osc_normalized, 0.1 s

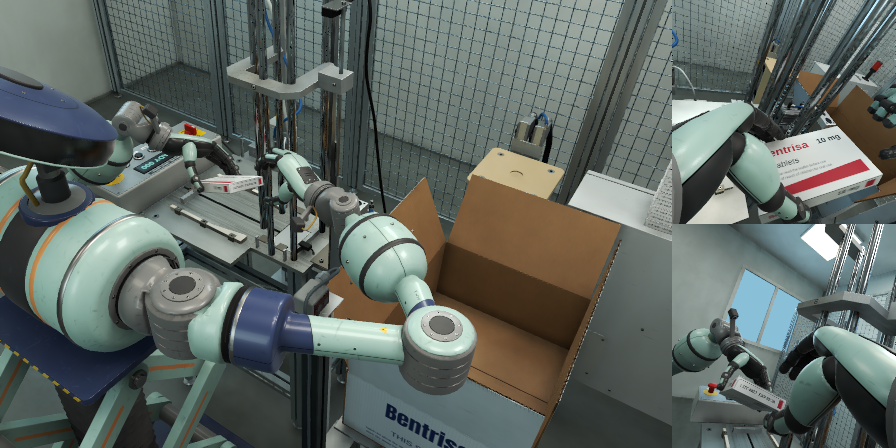R 421 -71 543, 7 78 -63, 39 56 73, 52, tips 15 14 124, 21 80 126, 4 81 125, -12 81 122. L 434 74 484, -22 -79 -58, -98 16 15, 83, tips 16 2 125, 21 -95 126, 4 -96 125, -12 -96 121. Camera -306 -691 1206, 66 41 -63, 55 -83 3

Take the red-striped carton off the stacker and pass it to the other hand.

[-0.012, 0.041, -0.004, -0.013, -0.017, 0.045, -0.07, 0.000, 0.000, 0.000, 0.000, 0.000, 0.000, 0.000, 0.000, 0.000, 0.000, 0.000, 0.000, -0.003, -0.002, 0.000, 0.000, 0.000, 0.000, -0.40, 0.000, 0.000, 0.000, 0.000, 0.000, 0.000, 0.000, 0.000, 0.000, 0.000, 0.000, 0.000]
